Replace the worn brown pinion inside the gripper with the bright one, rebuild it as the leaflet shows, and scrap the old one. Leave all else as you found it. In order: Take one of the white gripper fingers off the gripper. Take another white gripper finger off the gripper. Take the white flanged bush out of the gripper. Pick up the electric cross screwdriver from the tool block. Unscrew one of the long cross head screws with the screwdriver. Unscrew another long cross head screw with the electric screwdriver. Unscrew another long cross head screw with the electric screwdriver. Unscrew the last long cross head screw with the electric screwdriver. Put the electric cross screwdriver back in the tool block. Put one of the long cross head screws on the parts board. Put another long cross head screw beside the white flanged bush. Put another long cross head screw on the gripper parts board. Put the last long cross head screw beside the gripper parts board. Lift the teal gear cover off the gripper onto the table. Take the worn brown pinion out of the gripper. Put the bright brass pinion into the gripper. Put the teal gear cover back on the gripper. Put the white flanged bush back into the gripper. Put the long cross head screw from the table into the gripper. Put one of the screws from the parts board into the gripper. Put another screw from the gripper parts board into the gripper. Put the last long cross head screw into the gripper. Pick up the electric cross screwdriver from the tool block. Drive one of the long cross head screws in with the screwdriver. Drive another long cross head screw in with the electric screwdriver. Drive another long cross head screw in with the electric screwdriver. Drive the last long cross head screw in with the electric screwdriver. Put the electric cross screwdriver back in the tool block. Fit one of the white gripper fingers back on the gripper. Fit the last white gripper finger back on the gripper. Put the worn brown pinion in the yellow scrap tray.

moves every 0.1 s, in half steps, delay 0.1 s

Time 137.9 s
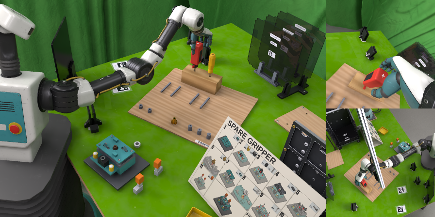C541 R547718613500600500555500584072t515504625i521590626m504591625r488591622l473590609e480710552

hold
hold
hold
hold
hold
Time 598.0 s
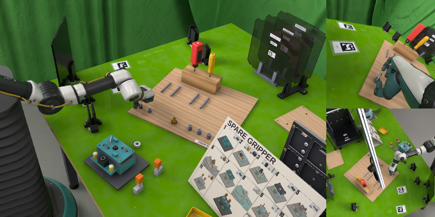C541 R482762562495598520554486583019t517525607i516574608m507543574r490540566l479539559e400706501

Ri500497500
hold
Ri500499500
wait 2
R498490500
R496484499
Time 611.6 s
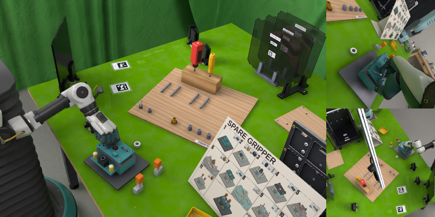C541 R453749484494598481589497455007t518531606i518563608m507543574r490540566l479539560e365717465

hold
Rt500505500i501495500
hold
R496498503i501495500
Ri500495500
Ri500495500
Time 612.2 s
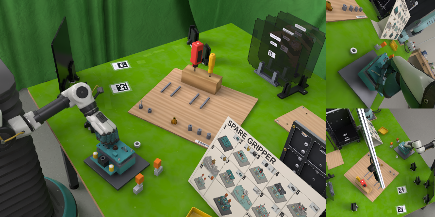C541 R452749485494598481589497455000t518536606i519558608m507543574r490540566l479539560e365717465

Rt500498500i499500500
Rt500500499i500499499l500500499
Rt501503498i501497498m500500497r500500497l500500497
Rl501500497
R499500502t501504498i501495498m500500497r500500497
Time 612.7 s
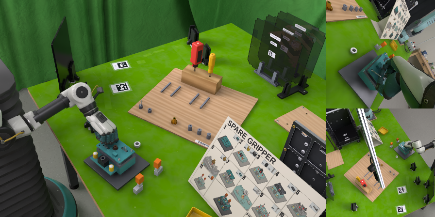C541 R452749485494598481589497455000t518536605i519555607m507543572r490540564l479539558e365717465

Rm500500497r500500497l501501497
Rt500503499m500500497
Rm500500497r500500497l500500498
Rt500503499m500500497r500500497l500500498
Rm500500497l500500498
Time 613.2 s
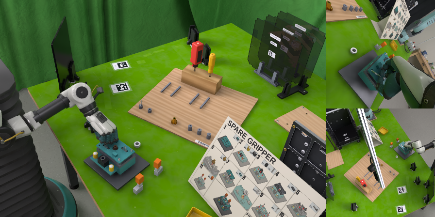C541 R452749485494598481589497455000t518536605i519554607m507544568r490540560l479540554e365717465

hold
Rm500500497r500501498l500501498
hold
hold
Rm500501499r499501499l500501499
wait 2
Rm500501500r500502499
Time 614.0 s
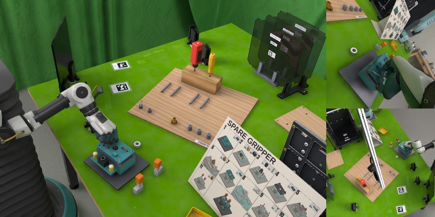C541 R452749485494598481589497455000t518536605i519554607m507545563r490542556l478542551e365717465

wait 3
R499494502498500499500
R499488502497502501500
R499480502496502500500
R499476502495500502500
R500476500490502506500
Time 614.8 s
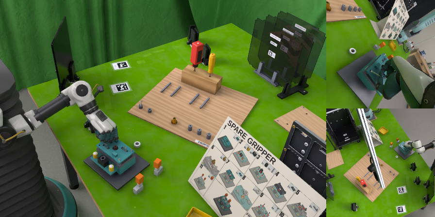C541 R452746485494598479589496455000t518536605i519554607m507545563r490543556l478542551e365717466

R502478496484504510500
R502480496478506514500
R502482496474506516500
R502488496473506518500
R504492493474506516500
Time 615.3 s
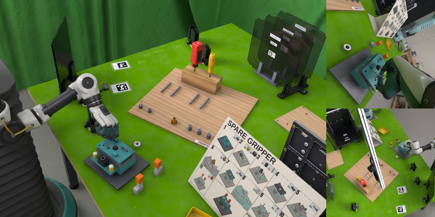C541 R452742483482592464587498452000t518537605i519554607m507545563r490543556l478542551e371716472

R504494491474506516500
R504494491474506516500
R503496490476504517500
R504498488476504517500
R507500490474506516500
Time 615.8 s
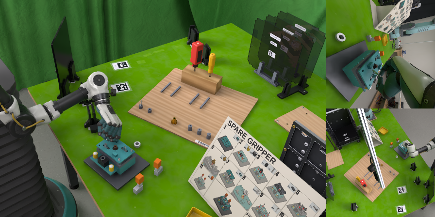C541 R453741480468578446585499448000t518537605i519554607m507545563r490543556l478542551e379714479

R509500491474506516500
R510502494480504513500
R507502495487502509500
hold
R500496500497500501500
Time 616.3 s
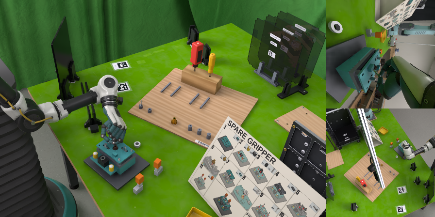C541 R455741477457563435583500445000t518537605i519553607m507545563r490543556l478542551e386712483

R497496501t500503499i500498499
Ri500498500
Rt500503502i500499502m500498512r500497511l500497509
hold
Rt500503501
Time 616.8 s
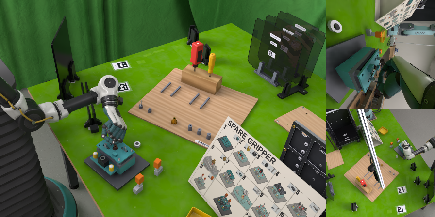C541 R455741477457563435583499445000t518539606i519552608m507543569r490541561l479539555e386711483

Rt500501499i500498499m499501502r500500502
Rt501504497i501495497m500500498r500500498l501501499
R499496502501500498500l501501498
R499496502507498495500t500500499i500500499m500500499
R499496502514498489500t500495500i499507500m500500501r500500501l500500501
R496494503521496484500t500492501i499510500m500500502r500500502
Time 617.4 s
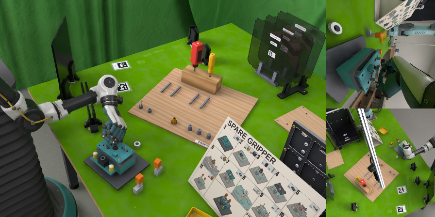C541 R455741477459566437584499446000t518539606i519552608m507543573r490540564l479540558e386712483

R497494505525494481500i499509501
R496494503528494478500t500496500i499505500
R496496503528494478500
R497496501528494478500
R499496502528494478500
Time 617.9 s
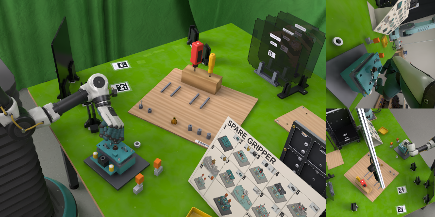C541 R456741479475585453586497449005t518532606i518562608m507543574r490540566l479539559e379714476

R498496504528496478500
R498498504528496480500
R500500504529496481500
R501500503530496479500
R500500504530496479500
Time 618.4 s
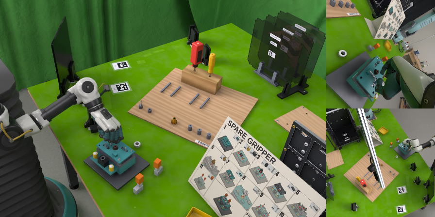C541 R457742480493597476587494452005t518532606i518562607m507543574r490540566l479539559e372716465

R500502504528496480500
R500502504529498481500
R501504503530498479500
R500504504530496479500
R498504504528496480500
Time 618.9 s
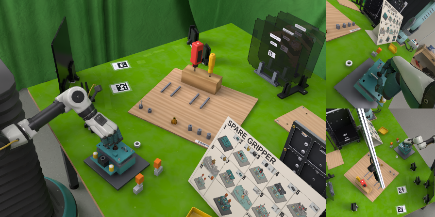C541 R458744482511599502587491452006t518532606i518562607m507543574r490540566l479539559e366714451

R498502504521498484500
R498502504514498489500
R500500504
R500498504503500499500
hold
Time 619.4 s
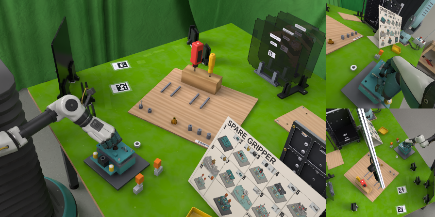C541 R458744483521597516587489453006t518532606i518562607m507543574r490540566l479539559e361712441

hold
hold
R499500502500498500500
hold
R500502500500496500500
R500504500501496498500
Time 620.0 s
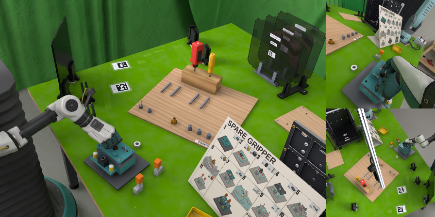C541 R458745483520596517588490453006t518532606i518562607m507543574r490540566l479539559e361712441

R502506501503494499500
R500506500503494499500
R500504500
R499504502
R500504504
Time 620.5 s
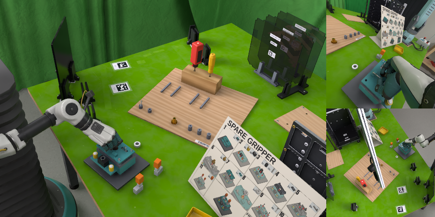C541 R458746482520596519589490456006t518532606i518562607m507543574r490540566l479539559e361710437

R498504504
R499504502
hold
hold
R499498502i500500501
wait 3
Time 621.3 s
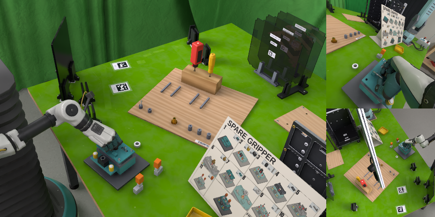C541 R458748483520596519589490456005t518532606i518561608m507543574r490540566l479539559e360710438

hold
hold
R498498504495502493500
R498500504494504486500i499501500
R500500504495502488500
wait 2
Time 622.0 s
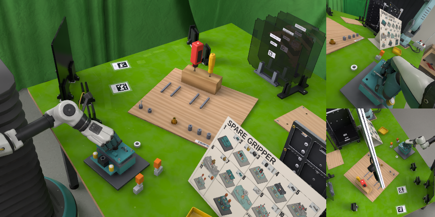C541 R458748483527595515588483456006t518532606i518562608m507543574r490540566l479539559e357712441

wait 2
Rt500505500i501495500
hold
Ri501495500
Ri500495500
Ri500495500
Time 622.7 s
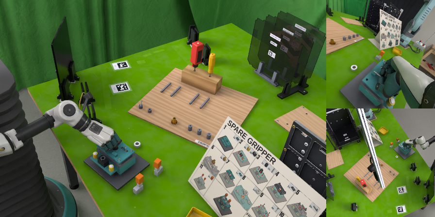C541 R458748483527595516588482456000t518537606i519557608m507543574r490540566l479539559e357712441

Rt500501500i501495500
Rt500502500
Rt500499500i500499500
Rt500501498i500498498m500500499r500500499
Rt500504497i500496497m500500497r500500497l500500497
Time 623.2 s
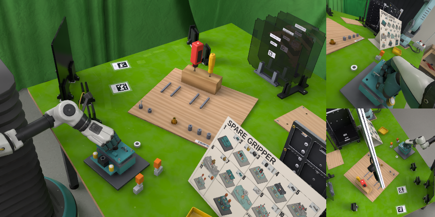C541 R458748483527595516588482456000t518537606i519552608m507543574r490540566l479539559e357712441

hold
Ri501496498m500500497r500500497l501500497
Rt501504499m500500497r500500497l501501498
Rm500500497l501501498
Rm500500497r500500497l500500498
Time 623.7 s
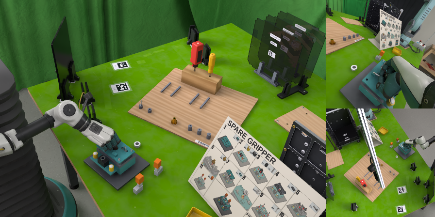C541 R458748483527595516588482456000t518538605i519552608m507543570r490540561l479540555e357712441

Rm500500497l500500498
Rm500500497r500501497l500500498
hold
Rm500500497r500501498l500501498
hold
hold
Rm500501499r499501499l500501499
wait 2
Rm500501500r500502499
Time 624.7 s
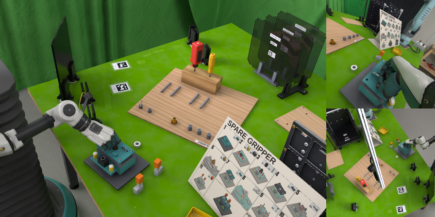C541 R458748483527595516588482456000t518538606i519552608m507545563r490543556l478542551e357712441

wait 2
R499494502497500501500
R500490500496500505500
R500486500492500507500
R501484498488500510500
R498486499486500511500
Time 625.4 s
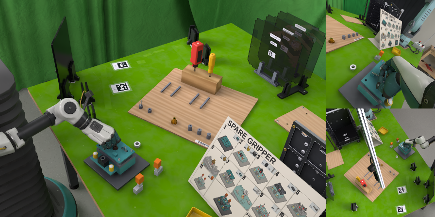C541 R458746482524596512589484456000t518538606i520552608m507545563r490543556l478542551e358712441

R498490499483502512500
R500490500482502514500
R500490500482502514500
R498490499482502514500
R498490499480504513500
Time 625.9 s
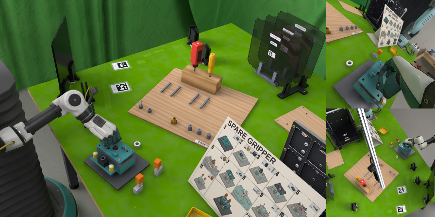C541 R458744481513599498590487457000t518538606i520552608m507545563r490543556l478542551e363714448

R498490499480504514500
R498492499480504514500
R500492500482502514500
R500490500483502512500
R500492500480504513500
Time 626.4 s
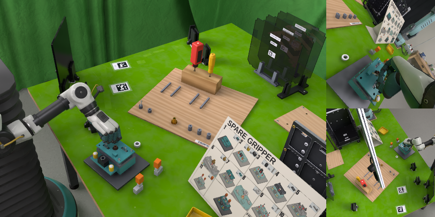C541 R457742480501598481590491457000t518538606i520552608m507545563r490543556l478542551e368716457

R497494501480504513500
R498496504480504513500
R501496503481504511500
R501496503481504511500
R499498502480502513500
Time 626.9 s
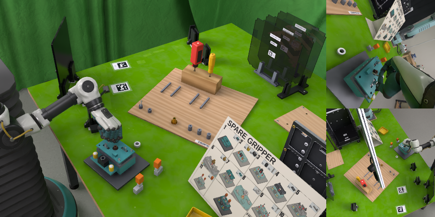C541 R457741479490593465589493455000t518538606i520552608m507545563r490543556l478542551e372716466

R499498502480502513500
R499496502483504512500
R499496502483504512500
R499496502480502513500
R499498502480502513500
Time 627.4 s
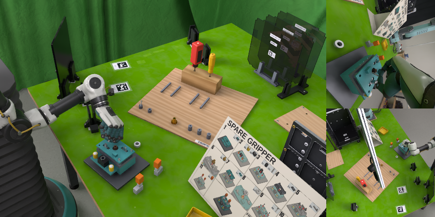C541 R456741478479585451588495453000t518538606i520552608m507545563r490543556l478542551e377715474

R499498502481504511500
R501500503481502511500
R501500503481502511500
R501500503481502511500
R502500501481502511500
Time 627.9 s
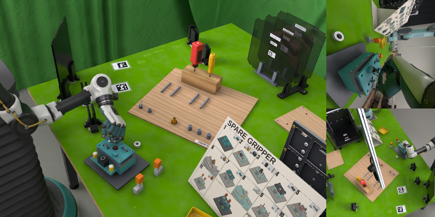C541 R457741478469572438588496452000t518538606i520552608m507545563r490543556l478542551e381714480

R500500500485502508500
R499500502490500506500
R497498501494500504500
hold
hold
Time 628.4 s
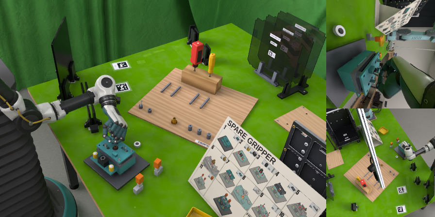C541 R457741478465564431588497452000t518538606i520552608m507545563r490543556l478542551e384712483

hold
hold
hold
R496496500
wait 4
R501496503
R502496505
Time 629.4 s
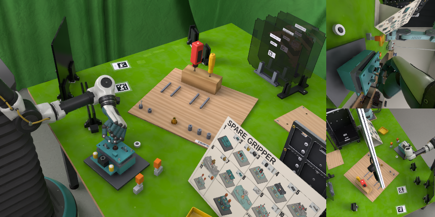C541 R456741478465564431588496452000t518538606i520552608m507545563r490543556l478542551e383713483

R501496507
R500498509
R502496510504500497500
R503494508506500496500
R503492508510502494500
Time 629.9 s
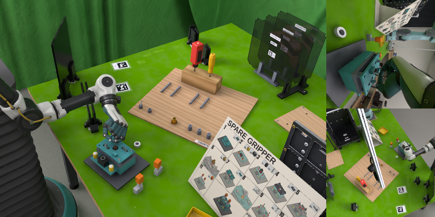C541 R457741480465564432588496452000t518538606i520552608m507545563r490543556l478542551e384712484

R503492508513504491500
R502494505516502490500
R500494504516502490500
R498496504516502490500
R498496504517502488500
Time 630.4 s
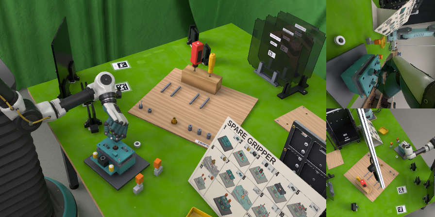C541 R458741481469574440586496450000t518538606i520552608m507545563r490543556l478542551e383712483

R499496502517502488500
R501494503517502488500
R498494504516502490500t502504499i501495497
R497494505516500490500
R498496504517500488500
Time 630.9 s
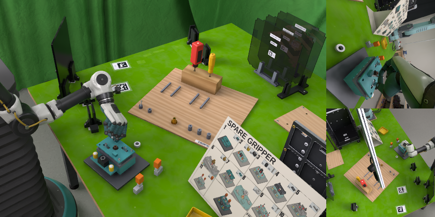C541 R459741482475585453585496448000t518538606i520552608m507545563r490543556l478542551e381714479

R499496502517500488500
R499496502517500488500
R499498502517500488500
R499498502517500488500i500496497
R499496502517500488500t500503498i500497498m500500501r500499501l500499501
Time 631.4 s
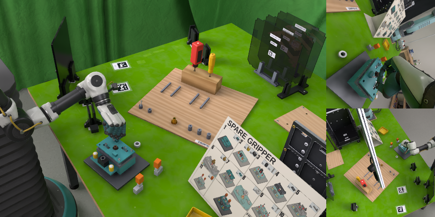C541 R459741483484593466585495447000t519538607i520552608m507545563r490543556l478542551e378715474

R501496503517500488500m500499502r500499503l501499502
R501496503517500488500m500499503r500499503l501499503
R499496502517500488500i500498498m500499503r500499503
R497496501516500490500
R497498501516500490500
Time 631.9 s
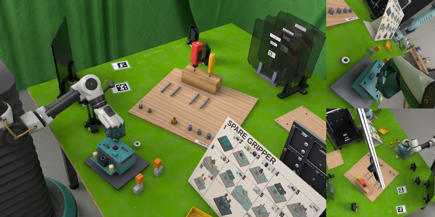C541 R460741484494598481584495446000t519537607i519552608m507544566r490542559l479541553e375716468

R497498501517500488500
R499496502517500488500
R498498504517500488500
R498498504513500491500
R499498502510500494500
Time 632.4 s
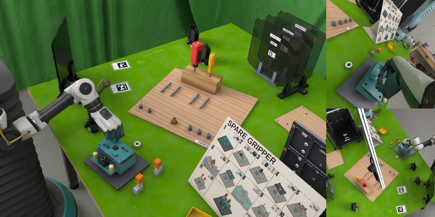C541 R460741485503600495584495446000t518538607i519552608m507544567r490541560l479541554e371716460

hold
hold
hold
hold
hold
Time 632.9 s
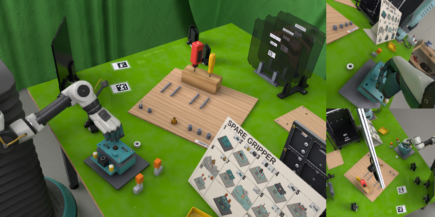C541 R460741485506600500584495445000t518538607i519553608m507544567r490541560l479541554e370715458

hold
hold
R498496504
R498494504
R498492504
R498490504
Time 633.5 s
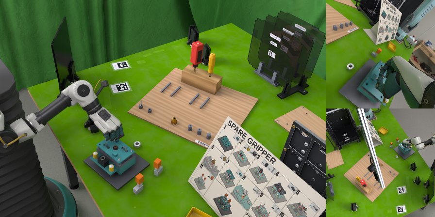C541 R460741485506600500584495445000t518538607i519552608m507544567r490541560l479541554e370715458

R496490503
R497490501
R497492501
R497492501
hold
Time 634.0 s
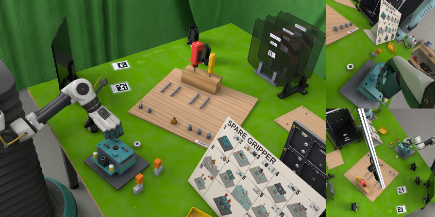C541 R460739485506600500584495445000t518538607i519552608m507544567r490541560l479541554e370715458

hold
hold
R502492510498494499500
R506486521496486498500
R512484530494476499500t499503498i500497499
R515486537494470499500
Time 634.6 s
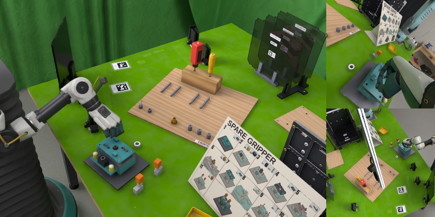C541 R460738487506600499586494449000t518538607i519552608m507544567r490541560l479541554e370716460

R518492540494468499500t500504498
R518498540494468499500t500503499i501497498r500500499
R518502540494466499500i500497498m500500499
R517500542495466497500t500503499i501496498r500501498l500500499
R515500541495466497500m500501498
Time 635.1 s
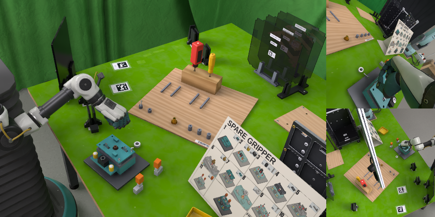C541 R465737496508600495597491475000t518539606i519551607m507544567r490541559l479541554e372716465

R515500541495468497500t501504498i501496498m500501498r500501498l500501498
R516502539495468497500m500501498
R517504542494468499500m500500498r499501498
R515502541492468498500l500500499
R515500541495468497500
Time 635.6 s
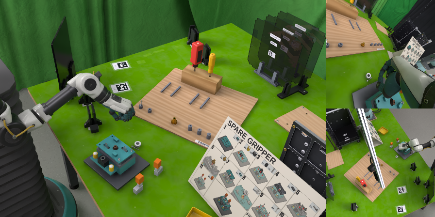C541 R469738506511599492599489505000t518539606i520550607m507545564r490543557l478542552e374716470

R515502537495466497500
R517502537495466497500
R518506540494468499500
R520508545494470499500
R521512548495470497500
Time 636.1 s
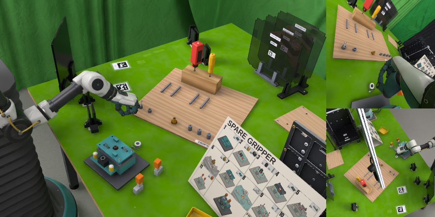C541 R474739516515598490594489534000t518539606i520550607m507545563r489543556l478542551e378715475

R521512548495472497500
R519514547496472498500
R518514549496472500500
R519516547494472499500
R521516548495472497500
